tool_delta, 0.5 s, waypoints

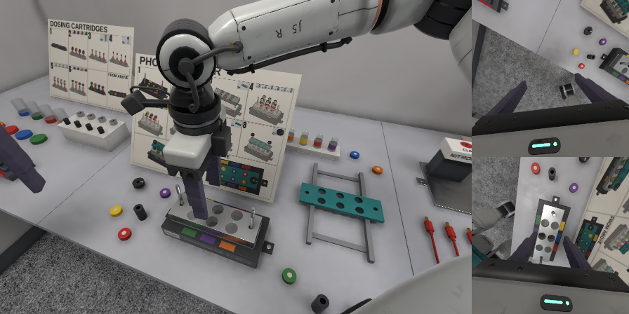R -53 340 260, 1 100 0, 24 0 97, 70. L -383 264 207, 0 100 0, 96 0 28, 128. Base. Head -25 43. Camera 449, 0 68 74, 100 0 0

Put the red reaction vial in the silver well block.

R399556444500499501463 L500500500500500500500 B500500500
